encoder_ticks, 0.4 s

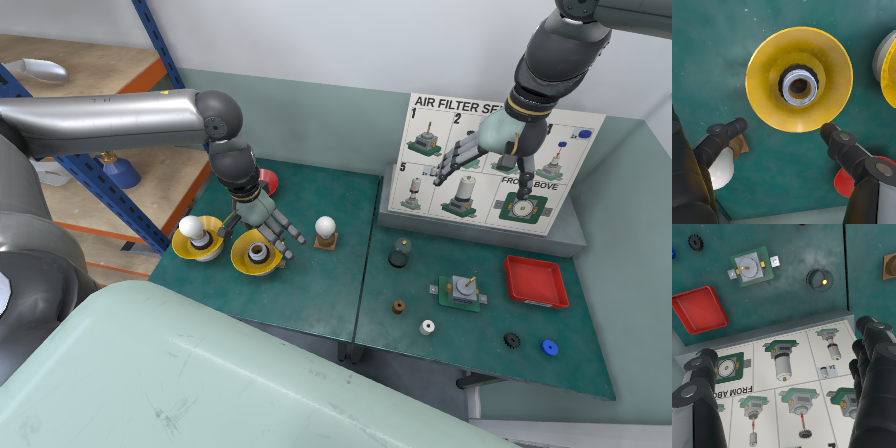R joints 117 19 -107 89 -83 25 68, 556 -89 1113, 0 0 -100, 0 100 0, 126, tips 0 -75 145, 23 74 147, 0 74 147, -23 74 147. L joints 84 70 -94 126 -84 -7 48, 393 331 929, 0 0 -100, 14 99 0, 69, tips 0 44 145, 23 -101 131, 0 -43 146, -23 -102 129. Torso joints 779. Base. Camera 121 29 1494, 53 21 -82, 37 -93 0
3377,2261,827,3059,1109,2336,2821,126,0,-75,145,23,74,147,0,74,147,-23,74,147,3003,2841,983,3481,1097,1964,2592,69,0,44,145,23,-101,131,0,-43,146,-23,-102,129,779,0,0,2048

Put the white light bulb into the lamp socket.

3377,2261,828,3060,1109,2336,2822,126,0,-75,145,23,74,147,0,74,147,-23,74,147,3023,2741,986,3422,1082,1986,2807,71,0,45,145,23,-103,128,0,-44,146,-23,-102,130,779,0,0,2048
